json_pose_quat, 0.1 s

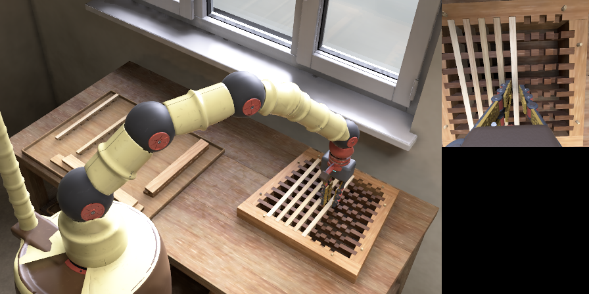R 674 -357 65, 0 0 -100, -3 -100 0, 20. Base. Camera -485 -761 1388, 59 43 -68, 58 -81 0
{"arm": {"position": [0.674, -0.357, 0.065], "rotation": [0.001, -1.000, 0.013, 0.002], "gripper": 0.020}, "base": [0.000, 0.000, 0.000]}

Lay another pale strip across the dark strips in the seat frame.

{"arm": {"position": [0.675, -0.357, 0.066], "rotation": [0.001, -1.000, 0.013, 0.003]}}
